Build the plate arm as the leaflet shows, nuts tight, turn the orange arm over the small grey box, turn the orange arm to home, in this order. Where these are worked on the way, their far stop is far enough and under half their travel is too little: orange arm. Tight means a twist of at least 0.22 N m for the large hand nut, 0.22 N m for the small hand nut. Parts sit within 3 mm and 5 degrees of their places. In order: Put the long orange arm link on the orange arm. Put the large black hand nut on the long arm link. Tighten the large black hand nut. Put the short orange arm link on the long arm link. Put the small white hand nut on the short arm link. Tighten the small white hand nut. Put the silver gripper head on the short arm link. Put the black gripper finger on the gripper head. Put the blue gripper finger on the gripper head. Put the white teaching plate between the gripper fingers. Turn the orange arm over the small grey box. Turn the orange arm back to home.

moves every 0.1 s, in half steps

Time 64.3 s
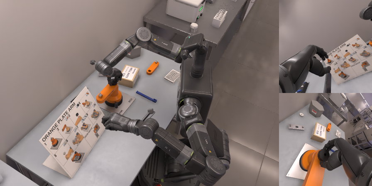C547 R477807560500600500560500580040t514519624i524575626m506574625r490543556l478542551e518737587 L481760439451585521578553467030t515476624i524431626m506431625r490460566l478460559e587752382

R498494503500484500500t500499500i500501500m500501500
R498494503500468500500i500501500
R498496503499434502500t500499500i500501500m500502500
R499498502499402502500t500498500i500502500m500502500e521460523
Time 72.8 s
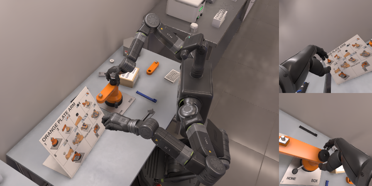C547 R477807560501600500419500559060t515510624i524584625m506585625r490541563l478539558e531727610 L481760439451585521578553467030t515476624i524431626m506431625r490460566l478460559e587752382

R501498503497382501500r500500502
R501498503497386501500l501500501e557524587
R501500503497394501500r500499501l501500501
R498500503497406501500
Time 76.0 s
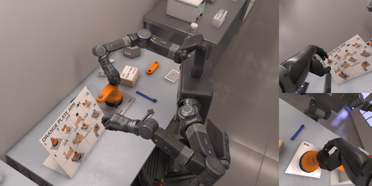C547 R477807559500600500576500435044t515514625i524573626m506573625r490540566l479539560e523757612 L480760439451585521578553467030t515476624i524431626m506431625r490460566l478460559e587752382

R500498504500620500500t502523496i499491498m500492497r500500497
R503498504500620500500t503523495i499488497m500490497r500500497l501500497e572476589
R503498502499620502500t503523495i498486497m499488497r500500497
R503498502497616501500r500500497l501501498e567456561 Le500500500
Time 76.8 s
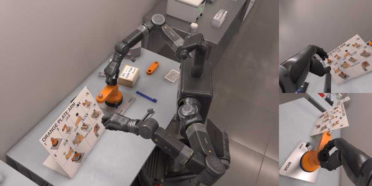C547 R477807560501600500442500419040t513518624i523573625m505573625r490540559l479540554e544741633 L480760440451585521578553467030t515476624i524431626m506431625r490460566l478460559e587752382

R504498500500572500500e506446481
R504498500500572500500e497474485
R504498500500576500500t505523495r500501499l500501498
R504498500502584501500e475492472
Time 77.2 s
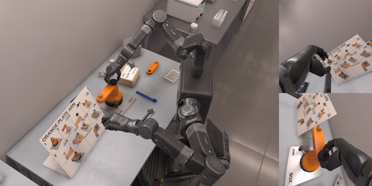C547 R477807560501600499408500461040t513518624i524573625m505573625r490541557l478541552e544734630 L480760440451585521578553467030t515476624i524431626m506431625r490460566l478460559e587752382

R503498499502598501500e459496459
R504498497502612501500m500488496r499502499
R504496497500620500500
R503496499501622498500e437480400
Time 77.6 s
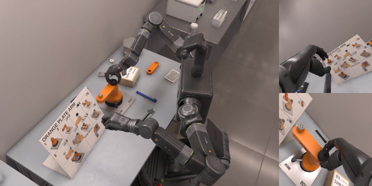C547 R477807560500600499405500530040t514518624i524573625m505573625r490543556l478541551e535733620 L480760440451585521578553466030t515476624i524431626m506431625r490460566l478460559e587752382

R503496499501620498500
R504496497503620499500e446492396
R502496497503622499500e454496398
R501496498503622499500
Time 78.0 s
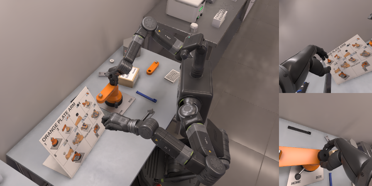C547 R477807560500600499454501589040t514518624i524573625m506573625r490543556l478541551e525731602 L480760440451585521578553467030t515476624i524431626m506431625r490460566l478460559e587752382

R501496498500622500500e465520423
R501496498500620500500
R501496498500618500500
R501496498501610498500e483520453
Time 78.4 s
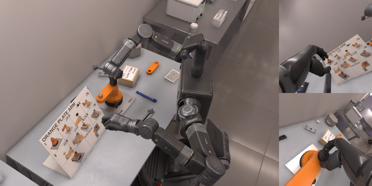C547 R477807560500600500532500595040t515518624i524573625m506573625r490543556l478541551e519736590 L480760439451585521578553467030t515476624i524431626m506431625r490460566l478460559e587752382

R500496500500574500500
hold
R500496500
hold
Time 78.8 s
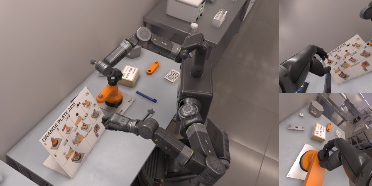C547 R477807560500600500560500580040t515518624i524574625m506573625r490543556l478541551e518737587 L480760439451585521578553467030t515476624i524431626m506431625r490460566l478460559e587752382

Rt503522495
R500496500500498500500t501511499i499494499m500495499
R500496500500496500500t500499500i500501500m500500501
R500496500500486500500m500501500e503490495
R500496500500474500500t500499500i500501500m500501500
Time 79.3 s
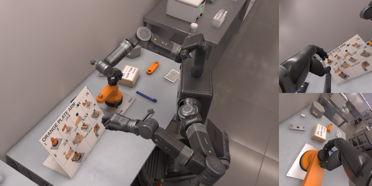C547 R477807560500600500556500583044t515517624i524576626m505575626r490543556l478541551e518736587 L480760439451585521578553467030t515476624i524431626m506431625r490460566l478460559e587752382

R501498503500448500500t500498500i500501500m500501499
R501498503500416500500t500496500i500502500m500503499
R501498503500392500500t500492500i500508500m500509500r500499502l500499501e525458533
R501498503500382500500t500494500i500508500m501510500r500498506l501498505
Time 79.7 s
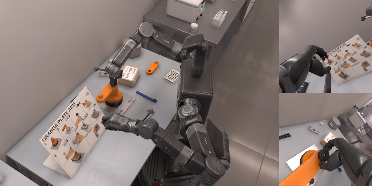C547 R477807560500600500503500600056t515511625i524582626m505582625r490542557l478541551e521731590 L480760439451585521578553467030t515476624i524431626m506431625r490460566l478460559e587752382

R501498503500382500500t500497500i500505500m501505500r500499504l500499504
R502498501500382500500i499500500r500497504l500500504e538474572
R502498501500384500500i500499500r500498504l501499504
R501498503500382500500m500499500l501499504e548490589
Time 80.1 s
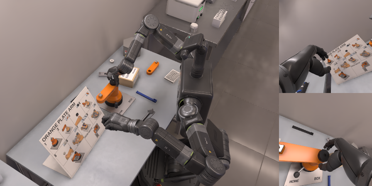C547 R477807560500600500430500572060t515509624i524584626m506584625r490539563l479539558e528726603 L481760439451585521578553467030t515476624i524431626m506431625r490460566l478460559e587752382

R501500503498382499500
R501498503497382501500r500501501e557516599
R501500503497386501500r500501501
R501498503497392501500r500501501
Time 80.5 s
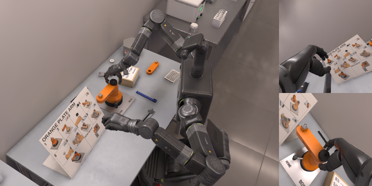C547 R477807560500600500400500502060t515509624i524584626m506584625r490540565l479539559e539728621 L481760440451585521578553466030t515476624i524431626m506431625r490460566l478460559e587752382

R500498504500402500500e541530562
R498498503499412502500r500500501
R498500503497422501500
R496500503498424499500
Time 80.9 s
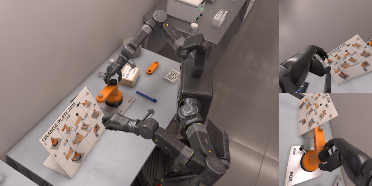C547 R478806560500600500415500447060t515509624i524584626m506584625r490540566l479539559e545734631 L481760439451585521578553467030t515476624i524431626m506431625r490460566l478460559e587752382

R498500503498426499500
R498500503498424499500
R500500504497424501500
R499500502499414502500
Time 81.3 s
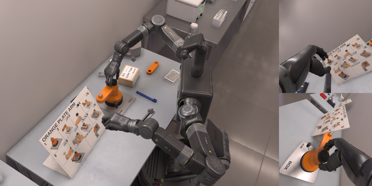C547 R477806560501600500446500416060t515509624i524584626m506584625r490540566l479539559e543745634 L481760439451585521578553467030t515476624i524431626m506431625r490460566l478460559e587752382

R501500503500406500500
R500500500500394500500e447544459
R500500500500386500500
R500498500499382502500
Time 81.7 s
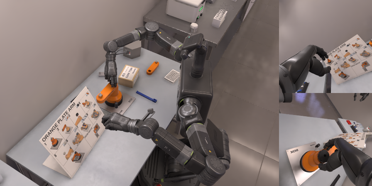C547 R477806560500600500519500402060t515509624i524584626m506584625r490540566l479539559e534755627 L480760440451585521578553467030t515476624i524431626m506431625r490460566l478460559e587752382

R500500500500382500500e428516407
R501500503500380500500
R502500501502380501500
R502500501502404501500e459498417
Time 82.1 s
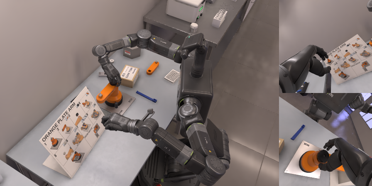C547 R477807560500600498583499444060t515509624i524584626m506584625r490540566l479539559e522758610 L480761439451585521578553467030t515476624i524431626m506431625r490460566l478460559e587752382

R502498501503446499500
hold
hold
hold
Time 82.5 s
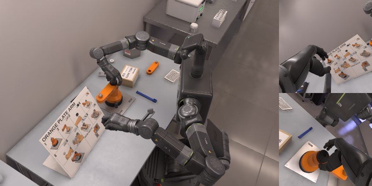C547 R477806560501600499590499456060t515509624i524584626m506584625r490540566l479539559e519757604 L480760440451585521578553467030t515476624i524431626m506431625r490460566l478460559e587752382

R499498502502502501500t500502500i500498500m500497500
R500498500501504503500t500505500i500496500m500495500
R502498501499506502500i500495500m500495500
R503500504500506500500t500504500i500495500m500495500
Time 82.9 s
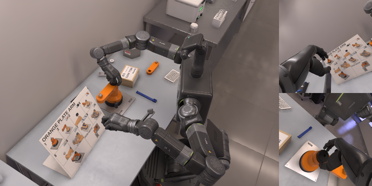C547 R477806560500600500589500454051t515514625i524580626m506579625r490540566l479539559e519757605 L480760439451585521578553467030t515476624i524431626m506431625r490460566l478460559e587752382

R501500503500510500500t500504500i500495500m500495500
R501500503500520500500t500504500i500494500m500495500
R502498501500554500500t500499500i500494500m500495500
R503498504500590500500i500497500m500495500e541496578
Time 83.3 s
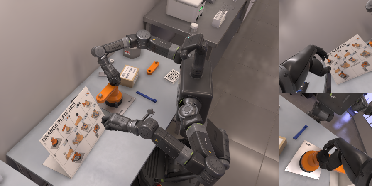C547 R477807560500600500576500435045t514514625i524574626m506574626r490540566l479539559e521757608 L480760439451585521578553467030t515476624i524431626m506431625r490460566l478460559e587752382

R503498504500616500500t501506499i499497499m500498499
R500498504500622500500t501516498i499493498m500495498r500500497l500500498e569484598
R500498504499620502500t502523495i498489497m500490496l501500497
R499498502499620502500t502522496i498489498m499488497r500500497e575466579
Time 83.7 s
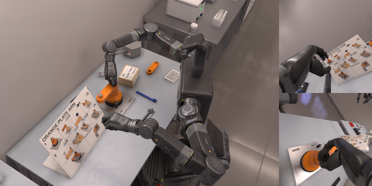C547 R477807560501600501517501401041t514518624i524573625m507574625r490540564l479539557e533755626 L481760440451585521578553466030t515476624i524431626m506431625r490460566l478460559e587752382

R501496503499614502500i498488498r500500497l501501497
R501496503497606501500r500500497e554436535
R501496503497598501500m500488496r500500497l500500498
R501496503499586502500r500501497l500500498
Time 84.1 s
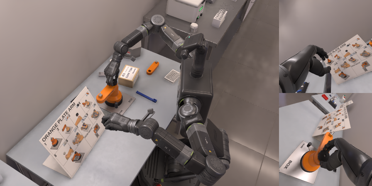C547 R477807560501600500448500414040t514518624i524573626m506574625r490540560l479540554e543744634 L480760439451585521578553467030t515476624i524431626m506431625r490460566l478460559e587752382

R501498503500578500500e517422482
R503498504500572500500r500501498l500501498e508436477
R503498504502574501500e498468483
R503498502502576501500r500501498
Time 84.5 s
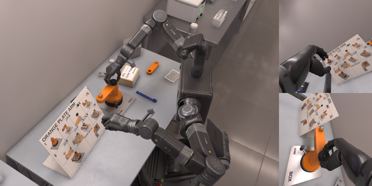C547 R477807560501600500411500455040t513518624i524573626m506574625r490541558l478541552e545734631 L480760439451585521578553467030t515476624i524431626m506431625r490460566l478460559e587752382

R503498504502584501500
R503498504502598501500t503520496r499501499l500501499e461496460
R503496502503612499500
R503496502503620499500e439486417
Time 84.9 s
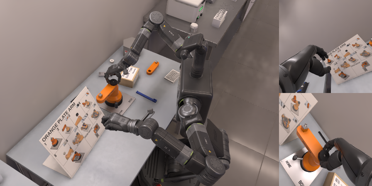C547 R477807560501600499400501510040t514519624i524573626m506574625r490542556l478541551e538733624 L480761439451585521578553467030t515476624i524431626m506431625r490460566l478460559e587752382

R503496502503622499500r500501499
R503496502503622499500e442486399
R503496502503620499500
R504496500503620499500e456496402
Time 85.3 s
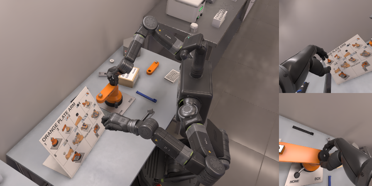C547 R477807560500600499446501584040t515518624i524573626m506574625r490543556l478542551e528731606 L480760439451585521578553467030t515476624i524431626m506431625r490460566l478460559e587752382

R504496500503622499500
R504496500501620498500e466516421
R504496500501620498500
R504496500501616498500
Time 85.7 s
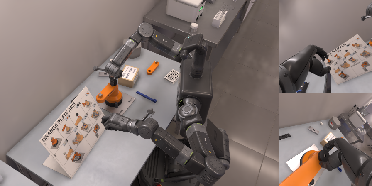C547 R477807560500600499513501599040t515518624i524573626m506574625r490543556l478542551e521734592 L480760439451585521578553467030t515476624i524431626m506431625r490460566l478460559e587753382

R505496498501608498500e482522455
R504496497500574500500
Re499494481
hold
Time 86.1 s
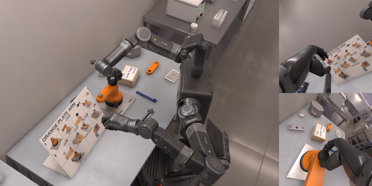C547 R477807560500600500560500580040t516518624i524573626m506574625r490543556l478542551e518737586 L480760440451585521578553466030t515476624i524431626m506431625r490460566l478460559e587752382

hold
R503496499t499520495
Rt499511498i499493498m500493498
R503496499500496500500t500501500i500499500m500499500
R503496499500488500500t500499500i500501500m500501500
R502496501500476500500t500499500i500501500m500501500
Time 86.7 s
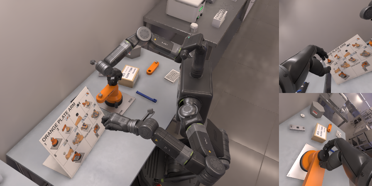C547 R477807560500600500559500581043t516517624i524575626m506576626r490543556l478542551e519736586 L480760439451585521578553467030t515476624i524431626m506431625r490460566l478460559e587752382

R502496501498452499500t500498500i500501500m500502500
R501498503500418500500t500497500i500502500m500502500e517468519
R501498503500390500500t499492500i499509500m500507500r500498502l500499501
R501498503500378500500t499494500r500498506l501498505
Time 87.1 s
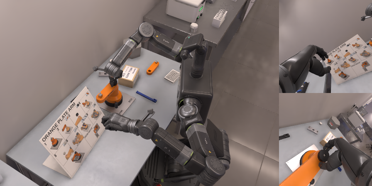C547 R477807560500600500504500600055t516511624i524582626m506581626r490541557l478541552e521731590 L480760439451585521578553467030t515476624i524431626m506431625r490460566l478460559e587752382

R501498503500378500500i500505500r500499504l500499504e535466561
R502498501499376502500r500500503l500499503
R502498501500376500500i500499500r500501504l500500502e545478583
R502498501500376500500
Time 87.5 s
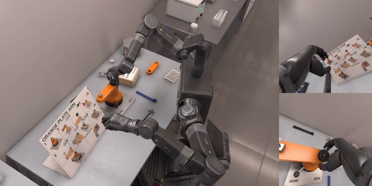C547 R477807560501600500429500571060t515509624i524584626m506583626r490541563l478540556e529726603 L481760439451585521578553467030t515476624i524431626m506431625r490460566l478460559e587752382

R501498503500378500500l501500502e554506599
R501500503497376501500r500500502
R500498504497382501500t500501500l500500502e559526595
R500498504497390501500r500499501
